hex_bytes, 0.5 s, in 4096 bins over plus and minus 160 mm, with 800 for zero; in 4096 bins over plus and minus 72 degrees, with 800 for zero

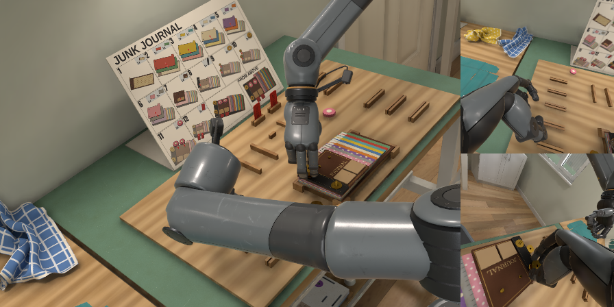R 66 709 846, 1 100 0, -22 1 -98, 16, tips 16 29 123, 25 60 124, 6 62 125, -14 43 57. L -107 639 674, 42 78 47, 90 -39 -17, 18, tips 17 -22 107, 26 -70 109, 6 -44 75, -13 -40 67. Base. Camera 1581, -9 61 79, 99 14 0

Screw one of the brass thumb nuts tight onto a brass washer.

7F480E8027FF801C2DFD7800800800800800800800800800800800800800800800800800800CE0800800800800800800800800800800800800800800800
